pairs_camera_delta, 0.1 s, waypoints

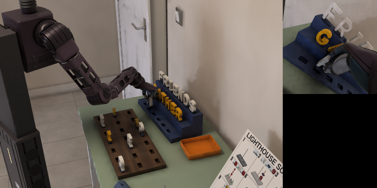R 44 26 1966, 9 86 50, 92 -26 29, 8, tips 14 29 104, 20 50 105, 6 49 105, -8 35 47, -18 35 43. Base. Camera 1063, -4 -87 -48

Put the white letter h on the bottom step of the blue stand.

position x=+0 y=+4 z=+1 rotation rx=+0.0 ry=+0.0 rz=+0.0 grip=-8 thumb thumb_x=+2 thumb_y=+22 thumb_z=-9 index index_x=-3 index_y=-11 index_z=-5 middle middle_x=-1 middle_y=-11 middle_z=-6 ring ring_x=+0 ring_y=-1 ring_z=+1 little little_x=+0 little_y=+0 little_z=+0 | base forward=-1 left=+0 turn_left=+0.0
